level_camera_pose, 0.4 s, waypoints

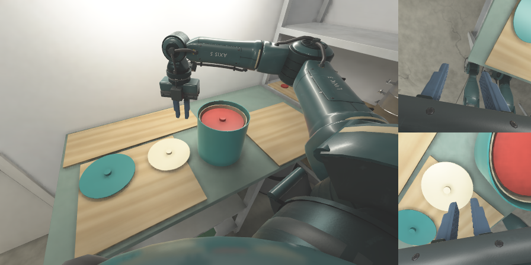R -57 320 448, 0 100 0, 98 0 -18, 20. L -448 241 80, 0 100 0, 82 0 57, 50. Base. Head -35 42. Camera 523, 0 67 74, 100 0 0
R486580362500600500598500482020 L388560270500600500582500557050 B500500500 E500500

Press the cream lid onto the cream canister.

R469611359500600500597500477041
